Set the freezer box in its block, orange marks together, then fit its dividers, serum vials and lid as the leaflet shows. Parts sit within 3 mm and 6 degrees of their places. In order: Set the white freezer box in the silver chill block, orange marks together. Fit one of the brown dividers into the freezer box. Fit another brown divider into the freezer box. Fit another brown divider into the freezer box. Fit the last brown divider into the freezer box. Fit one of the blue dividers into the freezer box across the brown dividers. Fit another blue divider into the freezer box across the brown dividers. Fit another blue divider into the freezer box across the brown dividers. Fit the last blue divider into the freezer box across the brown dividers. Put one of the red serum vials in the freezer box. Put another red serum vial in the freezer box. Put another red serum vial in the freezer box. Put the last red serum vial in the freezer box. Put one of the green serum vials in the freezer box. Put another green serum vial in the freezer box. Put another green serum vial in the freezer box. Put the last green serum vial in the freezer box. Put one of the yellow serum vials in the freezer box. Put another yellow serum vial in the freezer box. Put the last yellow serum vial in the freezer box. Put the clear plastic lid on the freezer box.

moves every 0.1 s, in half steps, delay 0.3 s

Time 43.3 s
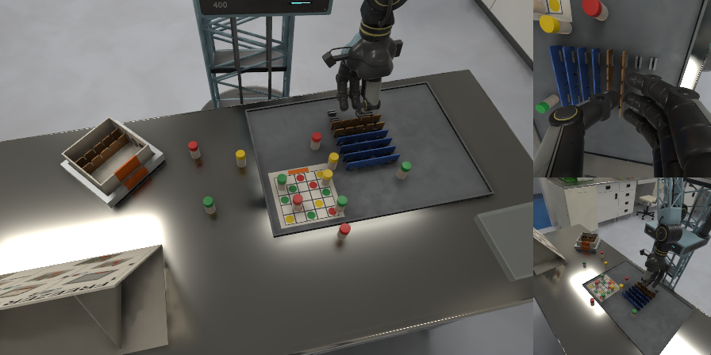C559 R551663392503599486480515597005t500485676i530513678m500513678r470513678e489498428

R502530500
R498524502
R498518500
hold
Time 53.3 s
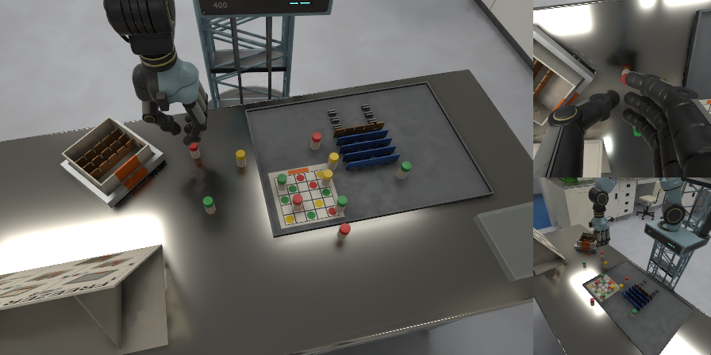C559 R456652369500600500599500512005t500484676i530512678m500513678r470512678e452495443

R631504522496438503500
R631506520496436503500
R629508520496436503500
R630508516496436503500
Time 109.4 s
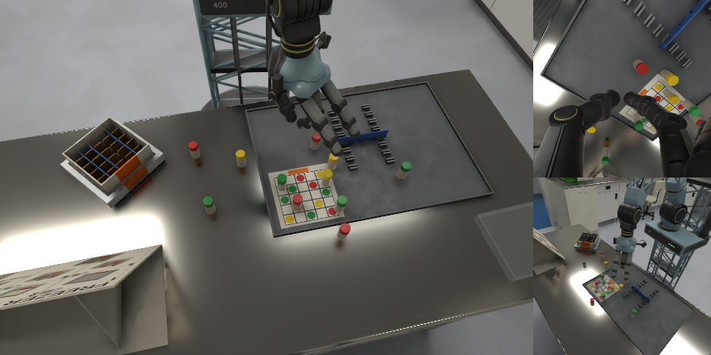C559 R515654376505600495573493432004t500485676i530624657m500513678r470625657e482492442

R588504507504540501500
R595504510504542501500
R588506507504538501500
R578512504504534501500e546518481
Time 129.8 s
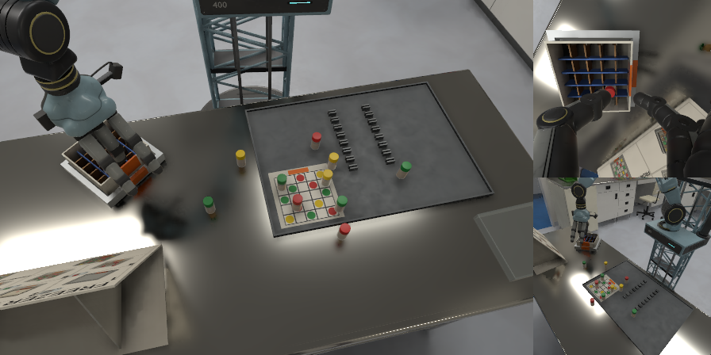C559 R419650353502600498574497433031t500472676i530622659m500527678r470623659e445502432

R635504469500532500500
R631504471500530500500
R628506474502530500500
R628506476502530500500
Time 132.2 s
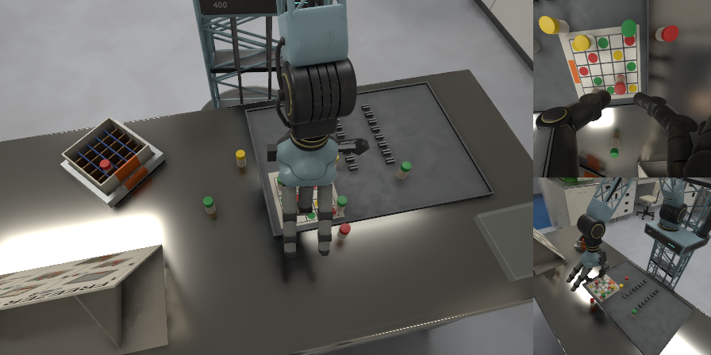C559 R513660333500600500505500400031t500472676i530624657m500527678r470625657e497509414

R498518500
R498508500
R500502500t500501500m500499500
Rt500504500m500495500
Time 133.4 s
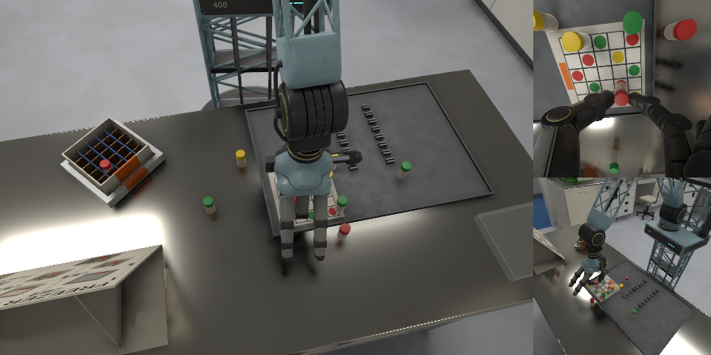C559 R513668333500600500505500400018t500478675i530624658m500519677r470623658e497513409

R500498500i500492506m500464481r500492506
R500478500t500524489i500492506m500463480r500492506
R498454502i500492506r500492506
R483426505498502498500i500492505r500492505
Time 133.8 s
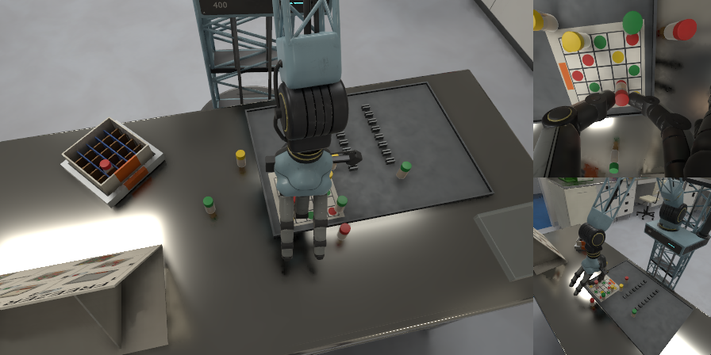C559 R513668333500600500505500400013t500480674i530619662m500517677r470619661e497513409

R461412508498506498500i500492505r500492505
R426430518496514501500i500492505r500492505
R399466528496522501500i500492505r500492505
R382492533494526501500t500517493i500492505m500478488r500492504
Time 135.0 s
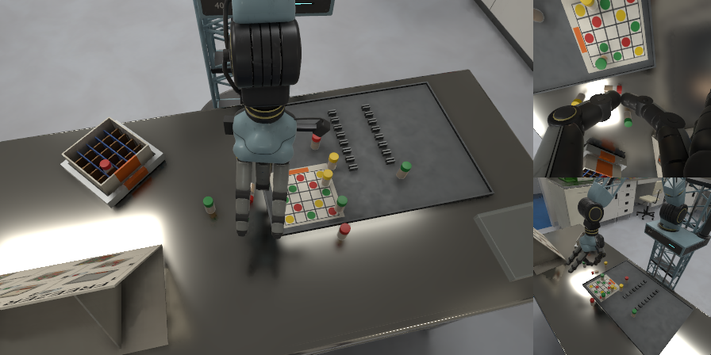C559 R496650337500600496492496400000t500487674i530619662m500506675r470619662e489501424

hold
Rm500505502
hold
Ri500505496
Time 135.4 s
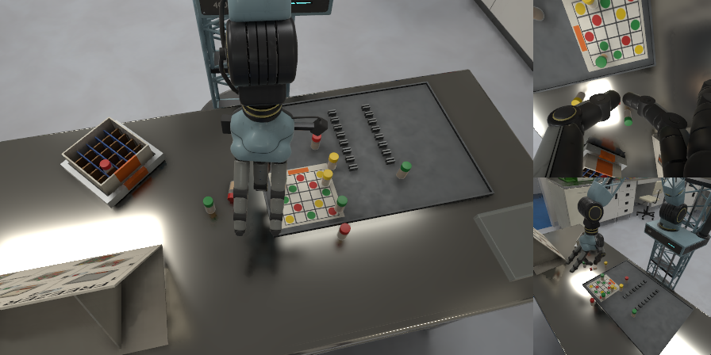C559 R495650337500600496492496400005t500484675i530616665m500513677r470622659e489501424

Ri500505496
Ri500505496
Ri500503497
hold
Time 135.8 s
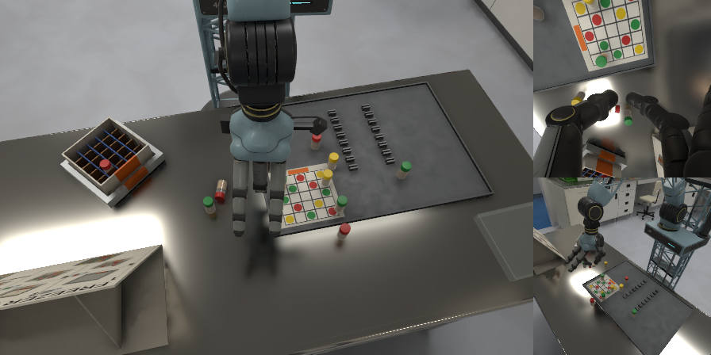C559 R495650337500600496492496400010t500482676i530621661m500516678r470624657e489501424

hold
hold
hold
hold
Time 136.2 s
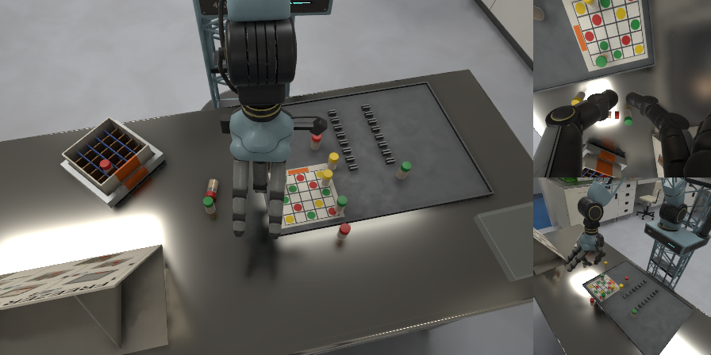C559 R495650337500600496492496400010t500482676i530624657m500516678r470624657e489501424

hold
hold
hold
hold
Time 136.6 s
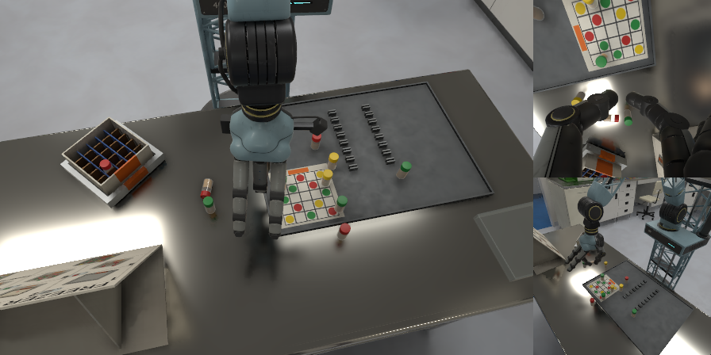C559 R495650337500600496492496400010t500482676i530625657m500516678r470624657e489501424

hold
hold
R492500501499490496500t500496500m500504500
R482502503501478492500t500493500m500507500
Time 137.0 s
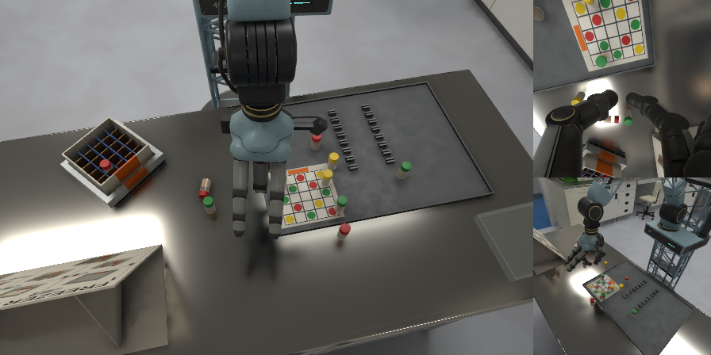C559 R495650337500600496492496400010t500482676i530625657m500516678r470624657e489501424

R470504503502468486500t500490500m500510500
R466506503501460484500t500491500m500509500
R464504502503456481500
R462504502505452481500
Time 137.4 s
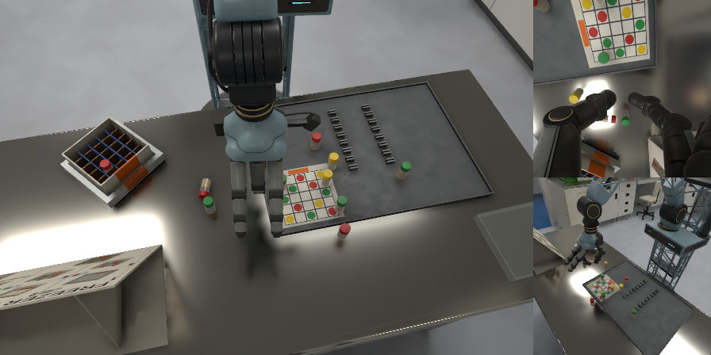C559 R493650338504600497503497400018t500478676i530625657m500520678r470624657e486501424

R458506503509448480500
R454508503511444480500
R454508501513442480500
R454510501517442481500
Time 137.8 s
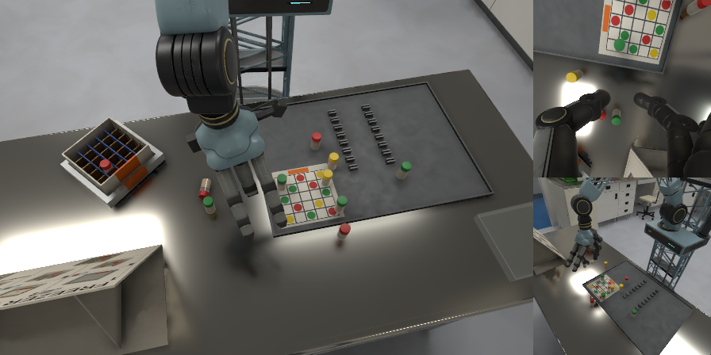C559 R486651338517598504536497407033t500471676i530625657m500527678r470624657e472503421

R454510501520440483500
R454508501520440487500
R454508501521440489500
R457508499523440490500
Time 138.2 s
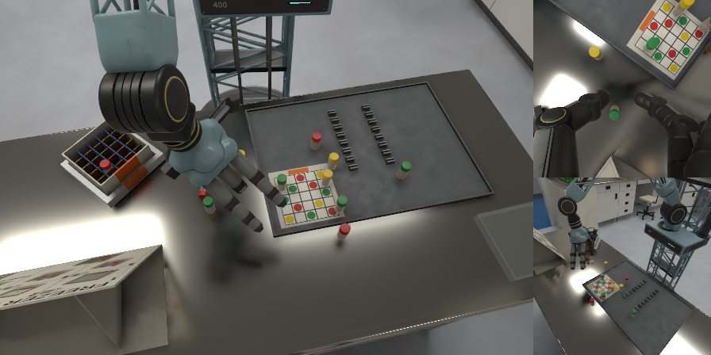C559 R476653339525594523572498431034t500470676i530625657m500527678r470624657e458511413

R461514498523444494500
R471530498518456499500
R482544503512468500500
R490546504508482501500
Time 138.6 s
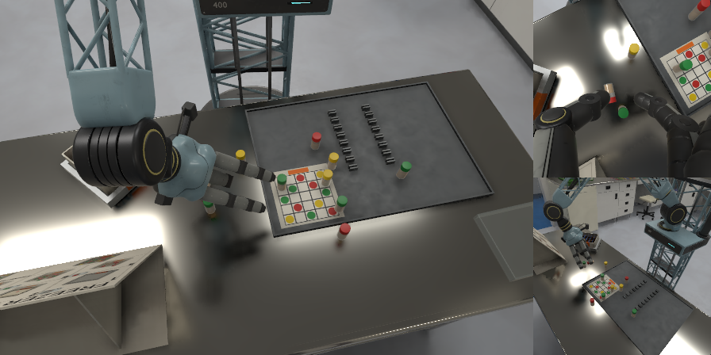C559 R466654340517587546595498469034t500470676i530625657m500528678r470624657e450523402

R496538503
R500526502500498502500
R500516500
R500508498
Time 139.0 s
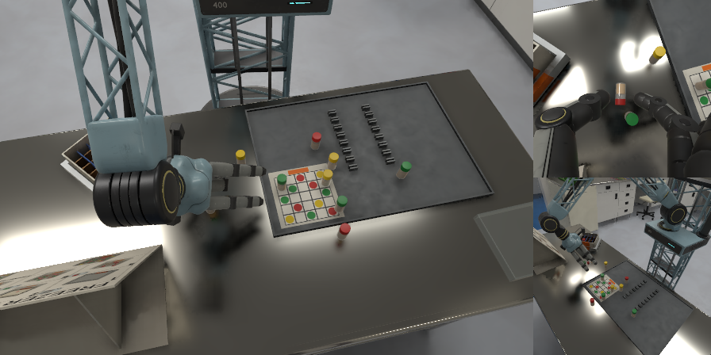C559 R462662341508583556599499488034t500470676i530625657m500528678r470624657e450533393

hold
hold
R502516502500498500500
R502534502500496502500
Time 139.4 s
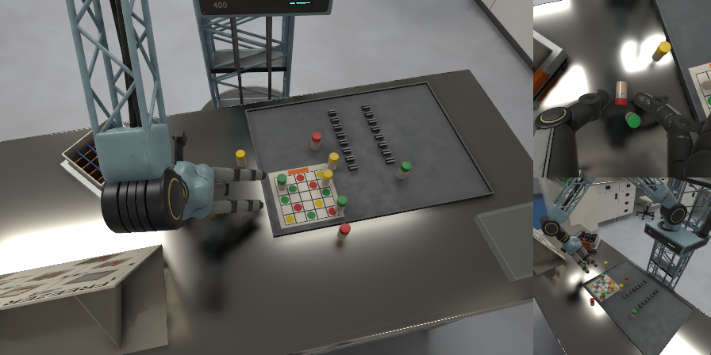C559 R462665341507583556599500489034t500470676i530625657m500528678r470624657e450535391

R502540502500496502500
R502532500
R502524500500498500500
R502516500
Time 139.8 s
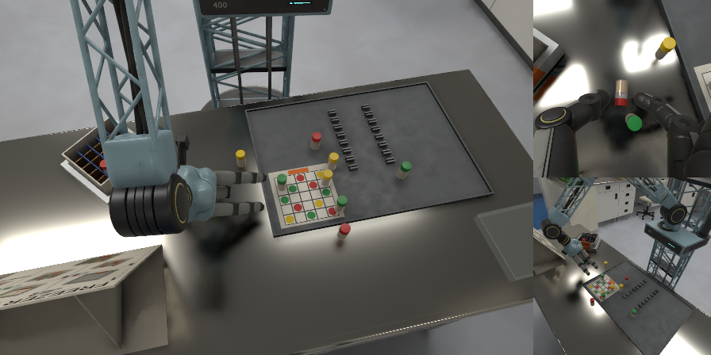C559 R463670341505583556600500491034t500470676i530625657m500528678r470624657e450537390

R500508500
hold
hold
hold
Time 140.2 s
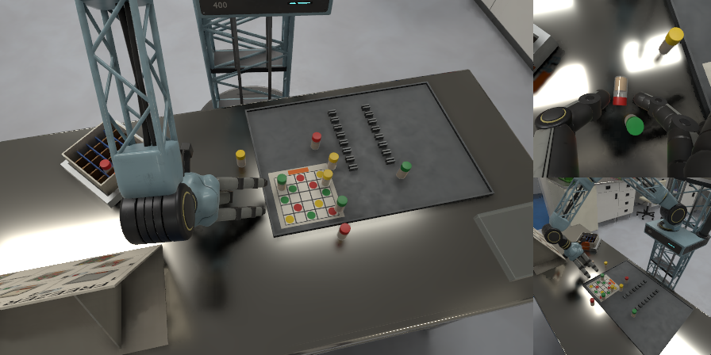C559 R463675341504582556600500492034t500470676i530625657m500528678r470624657e451540388

hold
R500504500
R500510500
R500512500
R500500500
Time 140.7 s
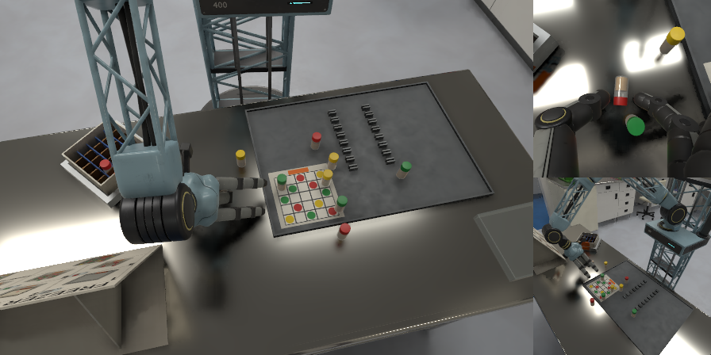C559 R463675341504583556600500492034t500470676i530625657m500528678r470624657e451541387

hold
hold
hold
hold
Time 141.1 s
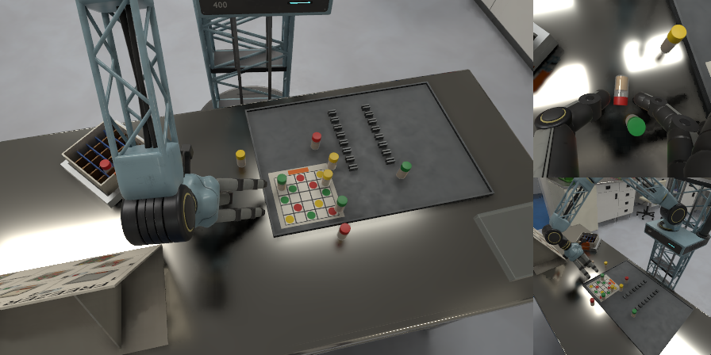C559 R463676341504582556600501492033t500471675i530625657m500528678r470624657e451541387

Rt500499501
Rt500500501m500499500
R500500502t500504500m500496500
R500502502t500505500m500495500
Rt500505500m500495500
Rt500505500m500495500
R500492500t500505500m500495500
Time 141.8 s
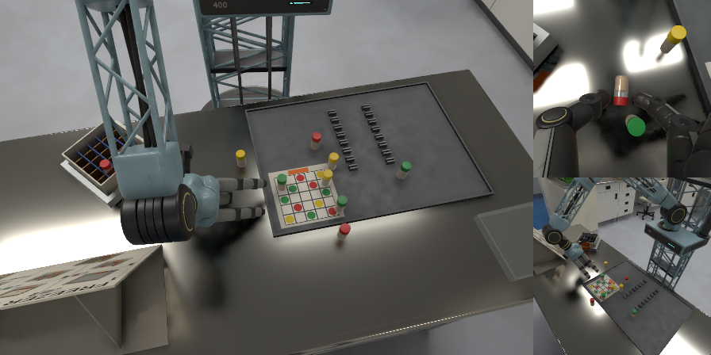C559 R463675341504583556600501492030t500472676i530625657m500526678r470624657e451541387

R500480502t500503499m500497499
R500458500t500510497i500495504m500486495r500496503
R498440498t500501500i500501500m500500501r500500499
R496434503490496500500t500502500i500501500m500498500r500500499
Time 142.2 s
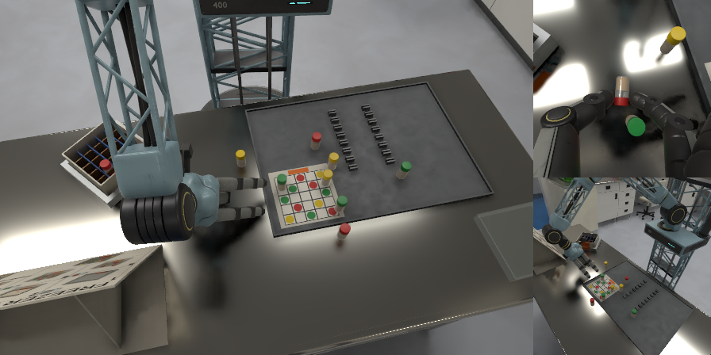C559 R463674341504582556600501492019t500477676i530625657m500520678r470624657e451541387

R498440512478488501500t500498501m500506502r500503498
R497458521468482501500m500503501
R497482523460478500500
R495496523455478499500i500501499
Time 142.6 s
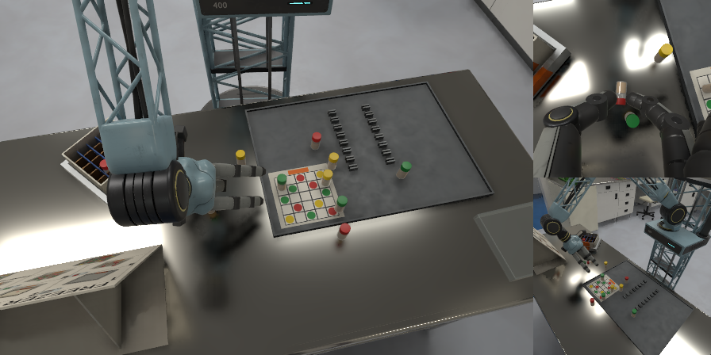C559 R462663341503585552600500494012t500480675i530625657m500516677r470623657e451533393

R496496525455478495500
R496496525454476493500
R494498523454476491500
R495498523454476489500
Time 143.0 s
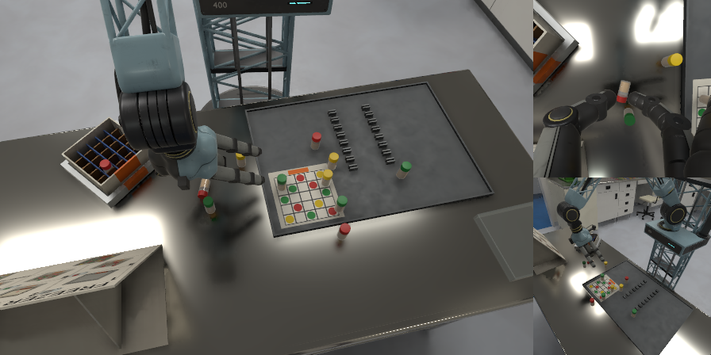C559 R461659345497597525600500510015t500480675i530623658m500518678r470625657e453515409

R495500523456478489500
R495502521464482487500
R496502515472484488500
R494500511476486490500
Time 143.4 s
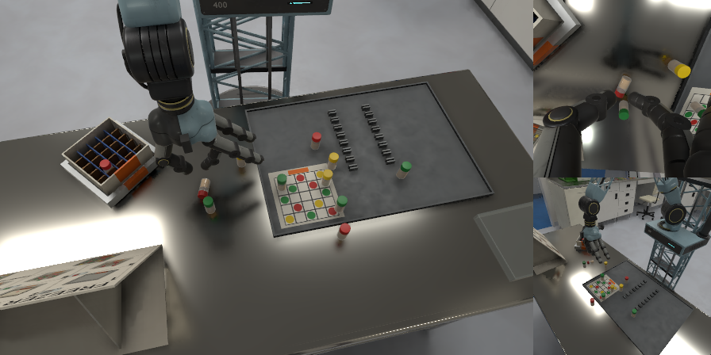C559 R460659349502600492596500527015t500480675i530623658m500518678r470625657e451503427

R496500511478488489500
R496502513478490489500
R496502511480490491500
R496502511480488491500
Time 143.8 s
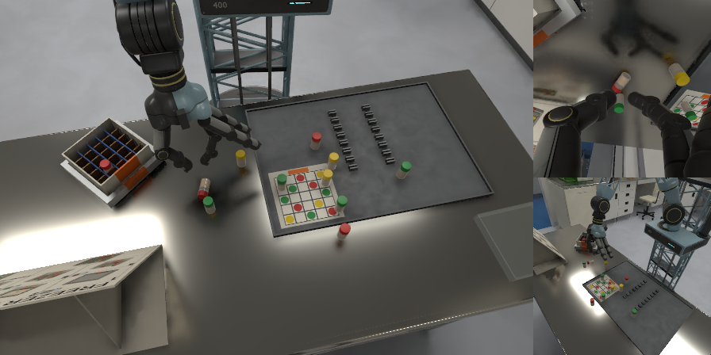C559 R460659352511595472592500538015t500480675i530623658m500518678r470625657e443500438

R497502509482488489500
R496502511482490487500
R496502511480490487500
R496504511480488487500
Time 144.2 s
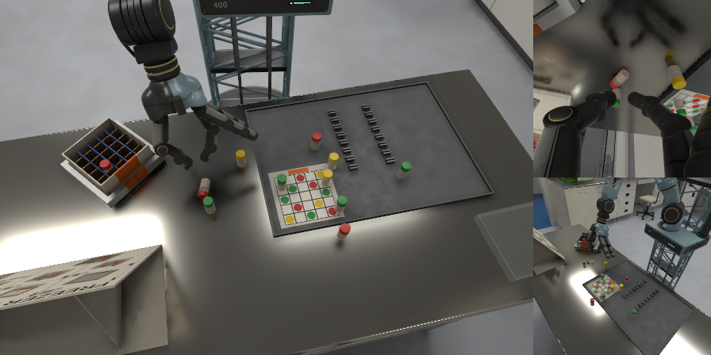C559 R459659354520590460589500546015t500480675i530623658m500518678r470625657e430502445

R496504511480488487500
R496504511480488487500
R498502510482488487500
R495502509482488487500
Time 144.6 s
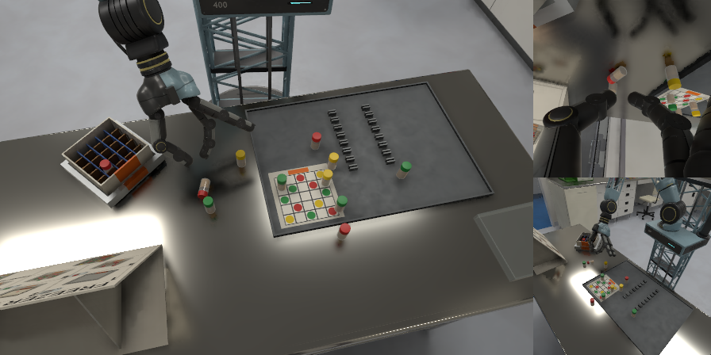C559 R459659356531581451585500553015t500480675i530623658m500518678r470625657e410510454

R495504509481488485500
R495506509483490484500
R495512509484490486500
R497516507486490488500
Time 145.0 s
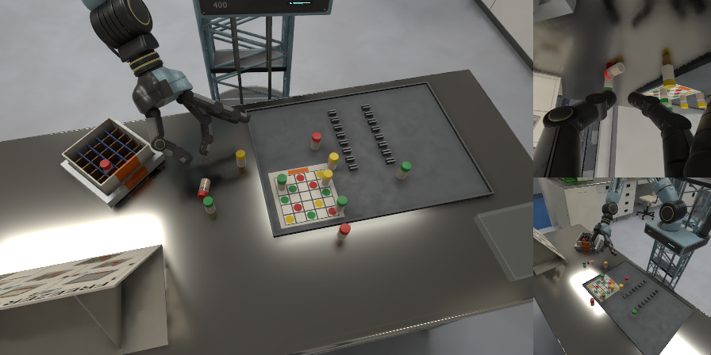C559 R458660358542571444580500560015t500480675i530623658m500518678r470625657e389526465

R495518507488492488500
R497524505491494491500
R500532502
R502532500
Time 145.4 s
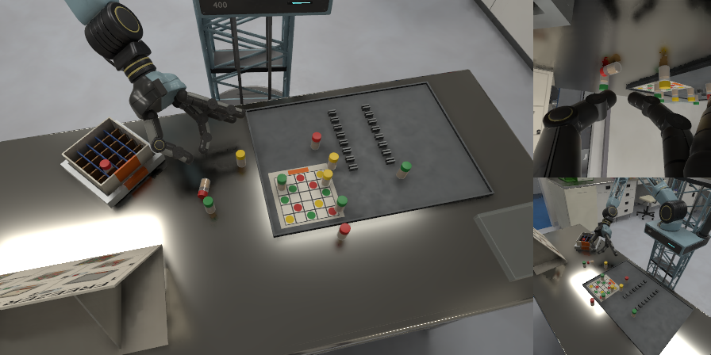C559 R458662360553560440575499566015t500480675i530623658m500518678r470625657e370549477

R500522500
R498510502
hold
R500500500
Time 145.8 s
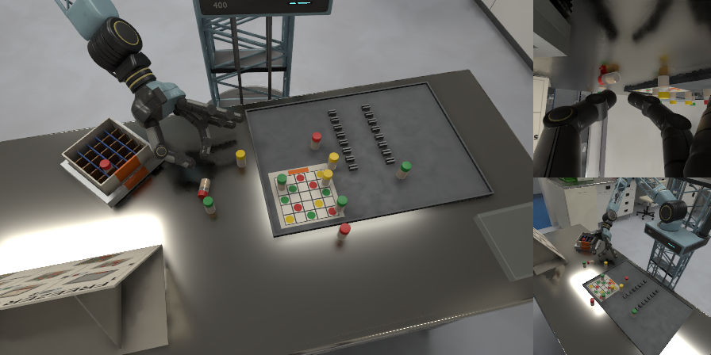C559 R458668360556556439574499567015t500480675i530623658m500518678r470625657e363564481

hold
Rt500498501m500501500
R500482498t500495501m500505500
R500460498t500492500m500508500
R500460498505504503500t500492500m500508500
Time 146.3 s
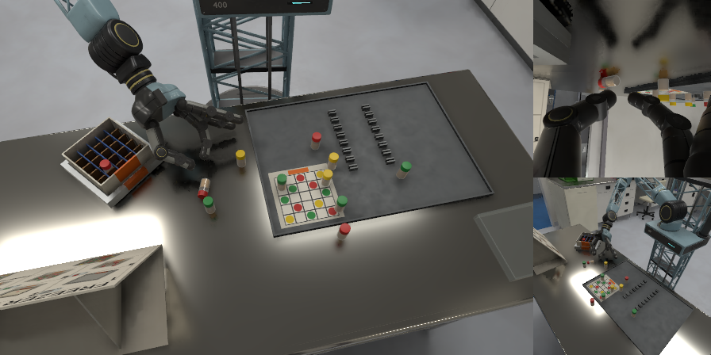C559 R457669360556557439574499567015t500480675i530623658m500518678r470625657e363565480

R501474496509506509500
R505484491512508510500
R503484491514510510500
R501484494514510510500
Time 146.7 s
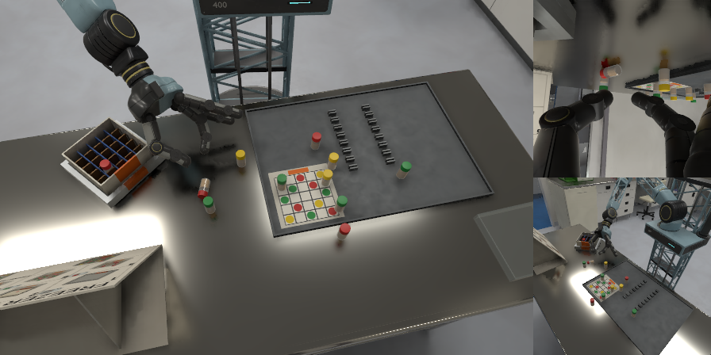C559 R457663360555558439575499566028t500473676i530623658m500525678r470625657e366558481

R503488493514510512500
R505492491516510514500
R506494489518510513500
R506498489520512513500
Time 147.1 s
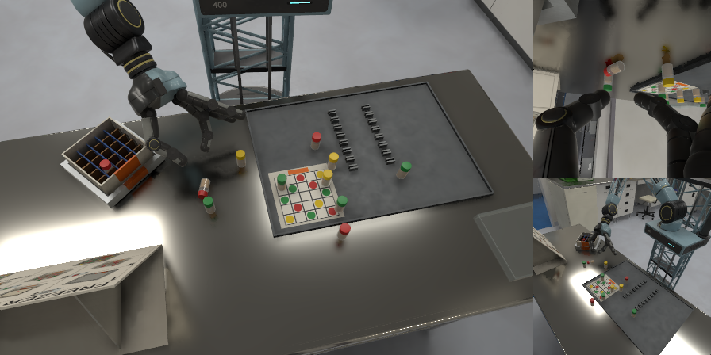C559 R457659358546567442579499561033t500471676i530623658m500527678r470625657e379536472

R504498489520512513500
R506496489520512513500
R505498491522514513500
R504498489522514513500e606450451
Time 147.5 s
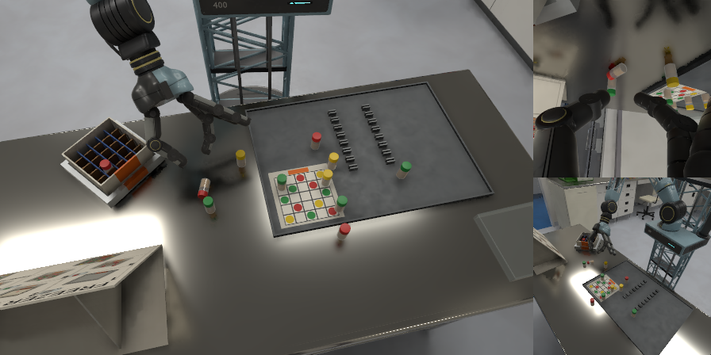C559 R458659356535578448584499555033t500470676i530623658m500527678r470625657e399517460

R506496487523514515500e594462455
R504496487525514514500e584472457
R503498483528516514500e574484454
R507498483534518513500e555498449
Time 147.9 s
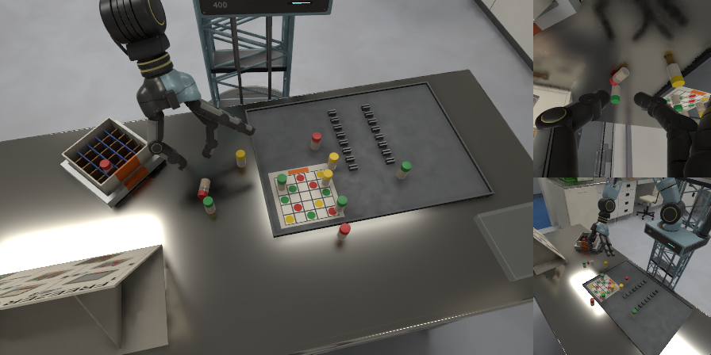C559 R459659354524588458589498546033t500470676i530623658m500527678r470625657e420505449

R507498481537520515500e534512444
R505500477543524516500e521526430
R506500473549526515500
R508502470552528512500
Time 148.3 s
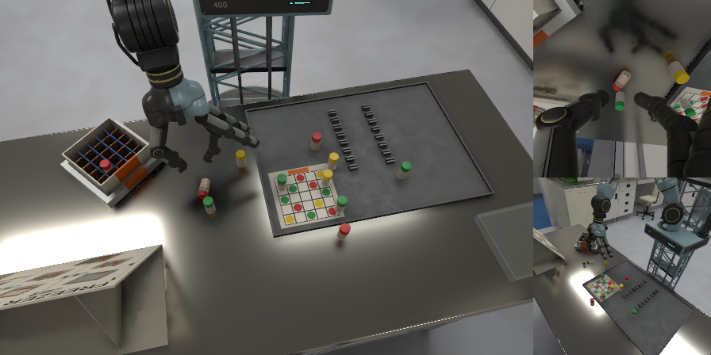C559 R460658352511596474594499535033t500470676i530623658m500527678r470625657e434502440

R510506472554528510500
R506508471556528508500
R504508471557528503500
R502508475551526500500e505592404
